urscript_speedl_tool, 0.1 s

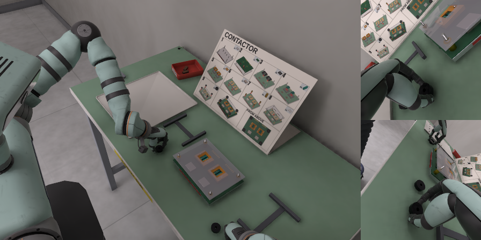R 135 772 299, 0 100 0, -29 0 96, 12, tips 13 23 104, 13 59 105, 5 37 55. L -76 772 639, 0 100 0, -78 0 -62, 12, tips 13 -22 104, 13 -55 105, 5 -37 56. Base. Camera 1647, 0 70 71, 100 0 0

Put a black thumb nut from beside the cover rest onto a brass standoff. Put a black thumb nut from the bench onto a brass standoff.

speedl(in_tool([-0.002, -0.002, -0.031, 0.00, 0.00, 0.00]), a=5) # right
rq_move(255) # right
set_thumb([0.000, 0.000, 0.000]) # right
set_index([0.000, 0.000, 0.000]) # right
set_middle([0.000, 0.000, 0.000]) # right
speedl(in_tool([0.000, 0.002, -0.031, 0.00, 0.00, -0.04]), a=5) # left
rq_move(255) # left
set_thumb([0.000, 0.000, 0.000]) # left
set_index([0.000, 0.000, 0.000]) # left
set_middle([0.000, 0.000, 0.000]) # left
set_base([0.000, 0.000, 0.00])
